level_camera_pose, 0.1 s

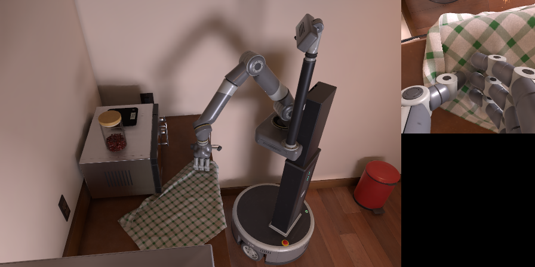R -4 1227 1201, 0 100 2, -16 2 -99, 4, tips 0 -15 176, 30 12 178, 0 12 178, -30 12 178. Camera 2166, -1 64 77, 100 1 0
R499807550500600502484502401004t500500500i500500500m500500500r500500500

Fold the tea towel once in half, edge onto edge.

R499807550500600502484502401005t500498500i500502500m500502500r500502500
